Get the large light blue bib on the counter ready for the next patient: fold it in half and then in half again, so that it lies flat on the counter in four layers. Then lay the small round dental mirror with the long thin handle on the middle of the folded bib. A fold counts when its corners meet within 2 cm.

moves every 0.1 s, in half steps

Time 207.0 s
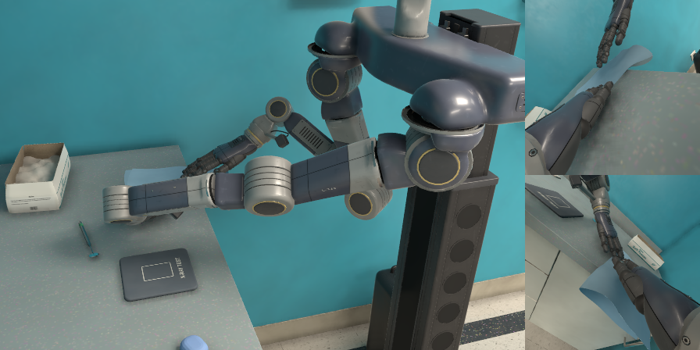C528 R477674567480598493408479466030t555604575i526644596m505654602r483645597l460620588e566668547 L439685531502597525489526404030t556396574i526357598m504345600r483355597l461380588e504625479

R566482529499498504500 Lt501500500i501498496
R583496535499496504500 Li501498496
R591502538499496504500e495488451 Li501498495m500503503
R592506538499498504500e480494461 Lt499500500i501498495
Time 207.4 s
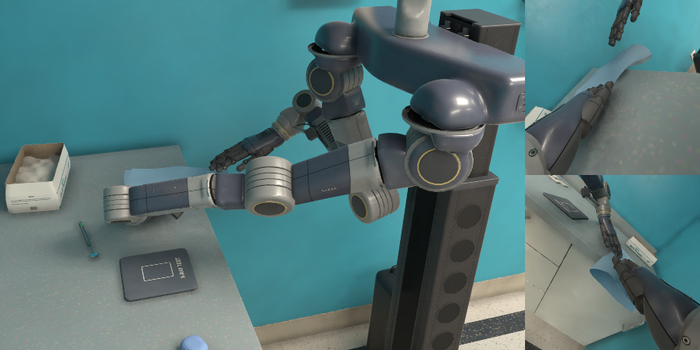C528 R496671575477597491410475465030t555604575i526644596m505654602r483645597l460620588e567665538 L440685531502597525489525404031t557396574i527356596m504345600r483355597l461379588e504625479

R592510540499498504500e487500482 Lt499500500i501497493m501503504
R588522539499496504500e511496500 Li501497494m501504505
R576538532497496503500e532486499 L504502500i500500499r499501501
R544566520497498503500e537478486 Li499502504
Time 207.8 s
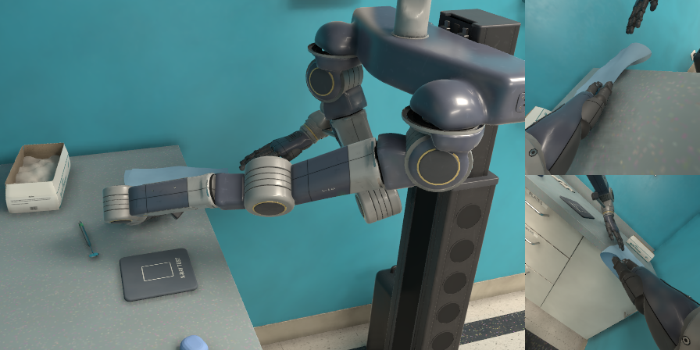C528 R513678583473596489412471464030t555604575i526644596m505654602r483645597l460620588e568663535 L440685531502597525489525404032t556396574i527354592m504345600r482355597l461379588e504625479

R511590506498500506500 Li499502504m500505505
R491598495498500506500 Li499503504m501505505
R480592486499504504500 Lm501505506
R460570470499510504500e504480465 Li500501501
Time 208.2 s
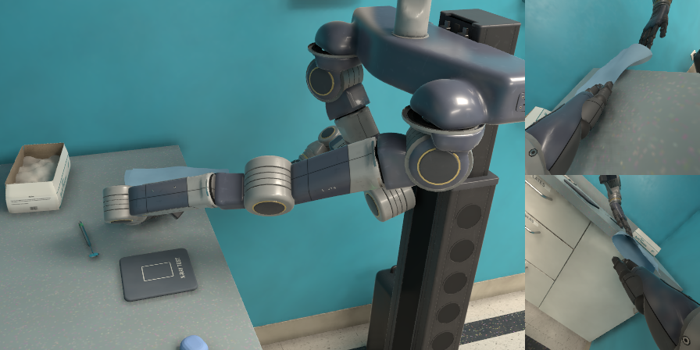C528 R510699581469594488412467466030t555604575i526644596m505654602r483645597l460620588e574659530 L439685531502597525489526404030t556396574i526357597m505345601r482355597l461379588e504625479

R443546453500518504500e505472453 Lr500500501
R430522440501522503500e513460447 Lm500506506
R429504438500524500500e514456450
R435496444500522500500e507460458 Lr500501500l500501501
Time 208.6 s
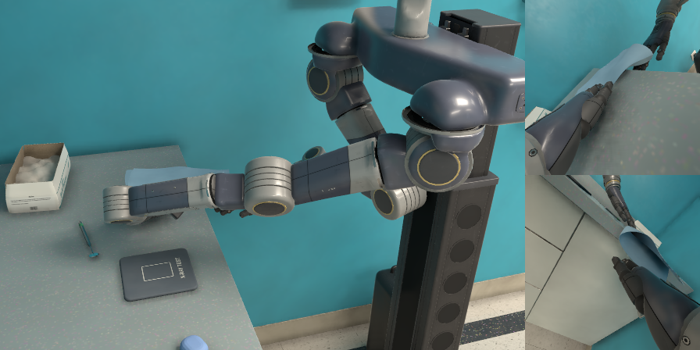C528 R494704569468594493408467480030t555604575i526644596m505654602r483645597l460620588e576651520 L439685531502597526489526404030t556396574i527357597m505346601r482355598l461379588e504625479

R446496455501518503500 Lm500506506l499498497
R470496476 Lm500506507
R492496493 Lr501501500
Lr501500499
Lr501500499
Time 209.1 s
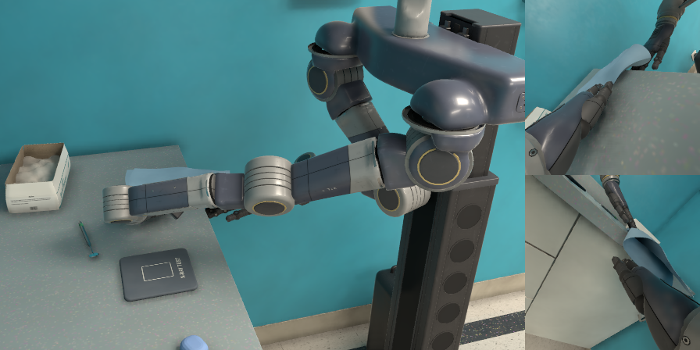C528 R489703564466594495407466486030t555604575i526644596m505654602r483645597l460620588e576647516 L439684531502596526489526404030t556396574i527357597m505347603r482357600l460379588e504625479

L505504498r500500498l500498497
R502500501 L503492499r500500497
L503482499r500499496
L504484501496498499500m499503503r500497495
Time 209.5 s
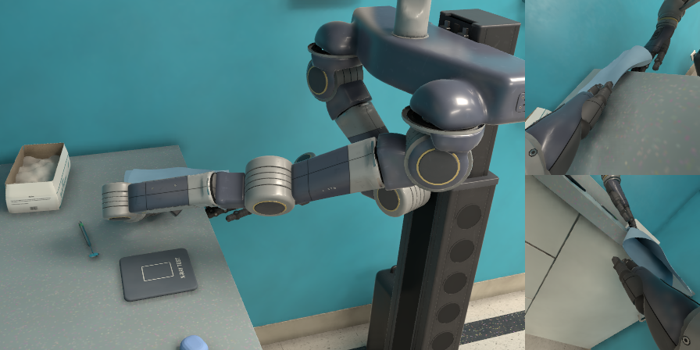C528 R489703564466594495407466486030t555604575i526644596m505654602r483645597l460620588e576647516 L439682531502597525489525404028t556396574i527357597m505351607r483357599l461380588e505625480

L505492504498494499500m500498498r500498498
L507498505500492500500m500496495r500501502
L509502503500492500500m500496495r500501502
L506506502498494499500
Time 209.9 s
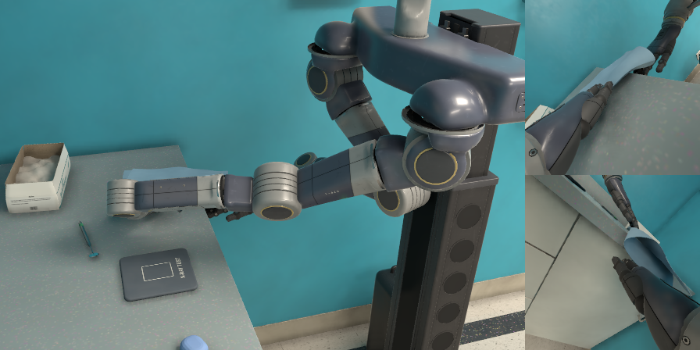C528 R489703564466594495407466486030t555604575i526644596m505654602r483645597l460620588e576647516 L440682532501597525494525403029t556396574i527357597m504348603r483356598l461380588e509631485

L502512501r500499499
L503516499
L503514497
L503510499
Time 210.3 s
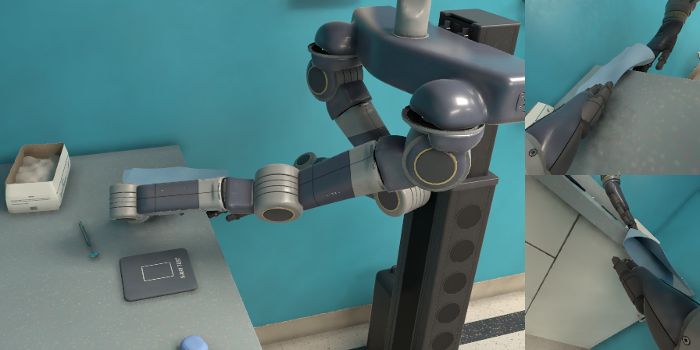C528 R489703564466594495407466486030t555604575i526644596m505654602r483645597l460620588e576647516 L440685532501597525495525403031t556396574i527356596m504345600r483355597l461380588e509631484

Lm500502503r500500501
hold
Lm500503505r500501502
Li500501502m500504505r500502502
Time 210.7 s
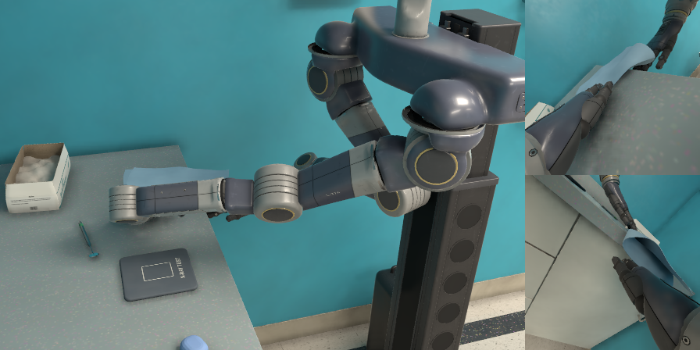C528 R489703564466594495407466486030t555604575i526644596m505654602r483645597l460620588e576647516 L440685532501597525495525403031t556396574i527356596m504344599r483354596l461379588e508631484

Lr500501501
Li500502502r500502502
Li501500500m500505506
Li500501500
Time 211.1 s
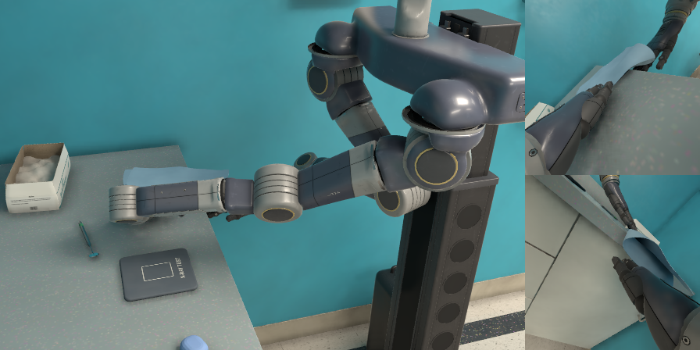C528 R489703564466594495407466486030t555604575i526644596m505654602r483645597l460620588e576647516 L440685532501597526495526403031t556396574i527356596m504345600r483355597l461379588e508631484

Li500502501m500506506
hold
Li500501501m500506506r499502501
Lm500506507
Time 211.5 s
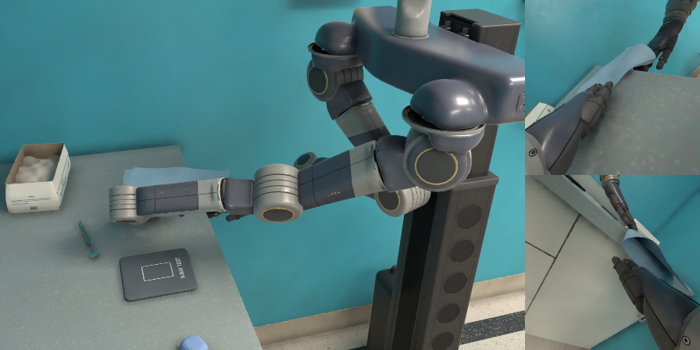C528 R489703564466594495407466486030t555604575i526644596m505654602r483645597l460620588e576647516 L440685532501597526495526403030t556396574i527357597m504346600r482355597l461379588e508631484

hold
hold
Lm500507507r500501502
Re481500487 Li500500501
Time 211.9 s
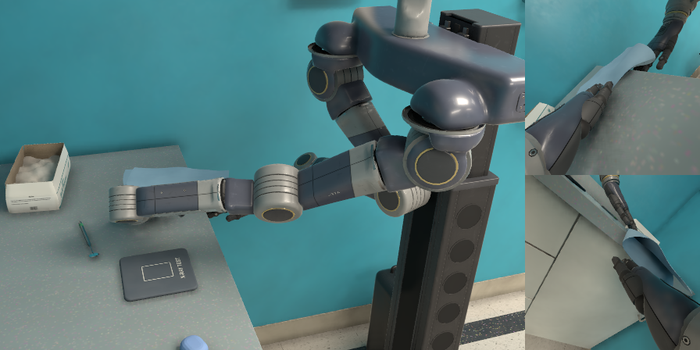C528 R489703564466594495407466486030t555604575i526644596m505654602r483645597l460620588e576647516 L440685532501597526495526404030t556396574i527357597m504346601r482356598l461379588e508631484

Re463500473
Re457500471 Lm500507508
Re456500475 Li500501500r500500501l500501501
Re453498476 Li500500499l500498497
